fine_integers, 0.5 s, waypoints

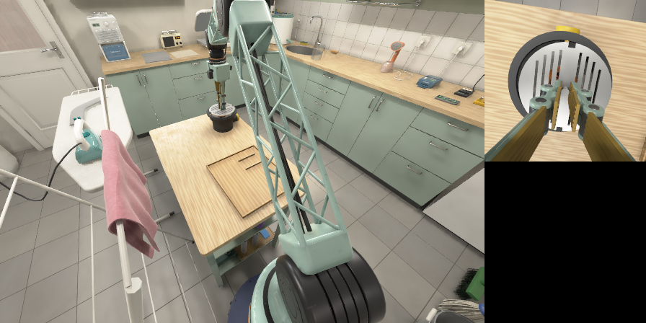R 979 -260 159, -2 0 -100, -100 1 2, 13. Camera 50 167 687, 60 -37 -71, -53 -85 0
97947,-26050,15913,22059,-22186,-194,1273

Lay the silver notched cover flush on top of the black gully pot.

98660,-26116,15301,22104,-22319,5,38
